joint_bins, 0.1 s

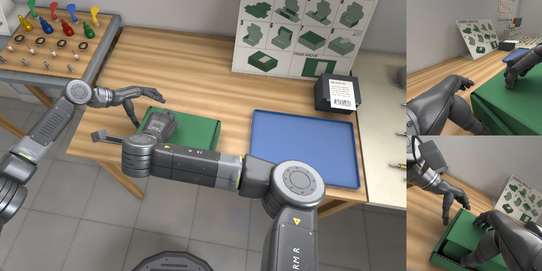R joints 79 18 -86 100 30 -88 98, 538 5 900, 18 12 -98, 96 -24 15, 80, tips 15 -2 125, 21 89 126, 5 96 125, -12 93 121, -27 87 109. L joints 66 18 -55 46 100 -55 -21, 640 49 853, -21 -51 -83, -81 56 -14, 96, tips 15 12 123, 21 -105 125, 4 -107 126, -13 -107 122, -28 -104 103. Torso joints 269. Base. Camera 213 -151 1528, 46 3 -89, 4 -100 -1

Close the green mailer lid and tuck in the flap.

128 128 128 128 128 128 128 168 128 131 128 128 127 128 128 127 128 128 128 128 128 128 128 128 128 128 128 128 128 128 254 128 128 128 128 128 128 128 128 128 128 128 128 128 128 128 128 128 128 128
